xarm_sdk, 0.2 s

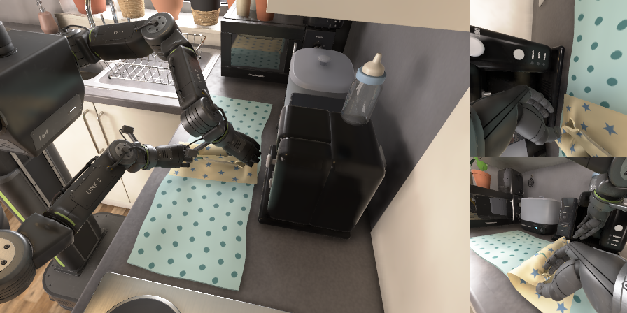R 443 47 47, 0 65 -76, 94 26 22, 25, tips 13 20 105, 18 58 105, 3 58 106, -11 58 102, -23 59 92. L 630 40 81, 2 59 -81, -94 28 19, 26, tips 13 -20 104, 18 -59 105, 3 -59 105, -10 -59 102, -23 -61 92. Camera 709 -511 615, -13 71 -69, 98 21 3
right.set_servo_cartesian([443.4, 46.9, 47.3, 163.8, -37.3, 115.4])
right.set_gripper_position(265)
right.move_thumb(12.9, 20.5, 104.6)
right.move_index(17.5, 58.1, 105.2)
right.move_middle(3.1, 58.2, 105.6)
right.move_ring(-10.8, 58.1, 102.4)
right.move_little(-22.9, 59.3, 91.6)
left.set_servo_cartesian([629.9, 40.3, 81.4, 167.1, 34.2, -113.8])
left.set_gripper_position(276)
left.move_thumb(12.9, -20.1, 104.4)
left.move_index(17.8, -58.7, 105.1)
left.move_middle(3.2, -59.1, 105.1)
left.move_ring(-10.5, -59.1, 102.0)
left.move_little(-23.3, -60.6, 91.6)

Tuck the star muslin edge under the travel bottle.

right.set_servo_cartesian([444.7, 32.5, 54.9, 163.9, -37.3, 115.4])
right.set_gripper_position(261)
right.move_thumb(13.1, 19.9, 104.8)
right.move_index(17.5, 57.9, 105.2)
right.move_middle(3.1, 58.7, 105.3)
right.move_ring(-10.9, 58.4, 102.4)
right.move_little(-23.4, 59.3, 92.0)
left.set_servo_cartesian([625.4, 40.3, 108.4, 169.4, 29.5, -112.5])
left.set_gripper_position(278)
left.move_thumb(13.1, -19.7, 104.4)
left.move_index(17.9, -58.6, 105.1)
left.move_middle(4.0, -59.4, 104.7)
left.move_ring(-10.1, -59.1, 101.7)
left.move_little(-23.2, -60.7, 91.5)
